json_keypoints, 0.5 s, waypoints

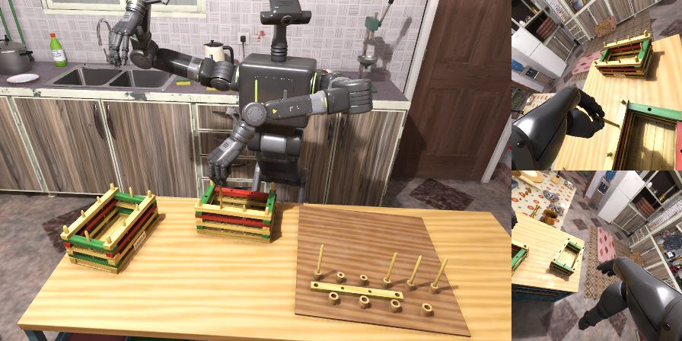R 310 -428 503, 0 0 -100, 99 -14 0, 96, tips 15 -12 123, 21 106 124, 4 106 125, -13 107 122, -28 104 102. L 526 -56 223, 1 -1 -100, -77 64 -2, 0, tips 16 -39 125, 24 -55 125, 6 -53 125, -10 -40 64, -21 -40 58. Base. Camera 1331 257 806, -82 -21 -54, -26 97 2
{"right": {"points": [310.6, -428.5, 622.8, 253.0, -419.7, 502.9, 367.8, -436.2, 502.7], "thumb": [15.0, -12.0, 123.1], "index": [21.1, 105.7, 124.2], "middle": [4.0, 106.2, 125.3], "ring": [-12.5, 106.7, 121.6], "little": [-28.1, 104.4, 102.2]}, "left": {"points": [524.9, -55.0, 343.4, 518.5, -50.0, 223.2, 533.9, -62.9, 223.5], "thumb": [15.5, -38.7, 124.6], "index": [24.0, -54.6, 125.5], "middle": [6.4, -53.1, 125.2], "ring": [-9.7, -40.2, 64.2], "little": [-21.4, -39.7, 57.8]}, "base": [0.0, 0.0, 0.000]}

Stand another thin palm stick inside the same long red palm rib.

{"right": {"points": [310.4, -428.5, 622.8, 252.8, -419.7, 502.9, 367.7, -436.2, 502.7], "thumb": [14.9, -11.9, 123.1]}, "left": {"points": [525.7, -54.2, 302.7, 519.2, -49.2, 182.6, 534.6, -62.1, 182.9], "thumb": [15.5, -39.3, 123.7], "index": [23.8, -53.6, 125.2], "middle": [6.4, -52.5, 125.0], "ring": [-9.8, -40.2, 64.4], "little": [-21.2, -39.8, 57.9]}, "base": [0.1, 0.0, 0.000]}
